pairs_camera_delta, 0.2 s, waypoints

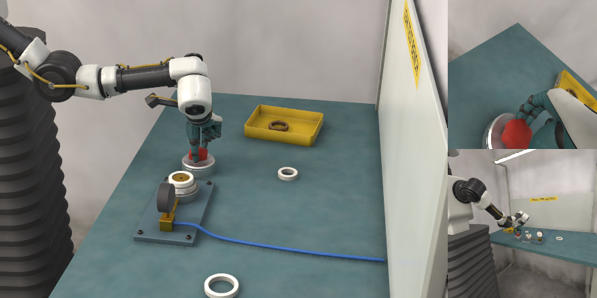R -63 5 1614, 0 88 48, 16 -47 87, 41, tips 15 18 124, 24 74 125, 6 74 125, -10 40 63, -21 39 57. Base. Camera 1679, 0 -88 -48

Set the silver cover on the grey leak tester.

position x=+0 y=-7 z=-4 grip=-15 thumb thumb_x=+3 thumb_y=+40 thumb_z=-13 index index_x=-2 index_y=-21 index_z=-5 middle middle_x=-1 middle_y=-21 middle_z=-7 ring ring_x=+0 ring_y=+0 ring_z=-2 little little_x=+1 little_y=+0 little_z=-2 | base forward=+0 left=+0 turn_left=+0.0
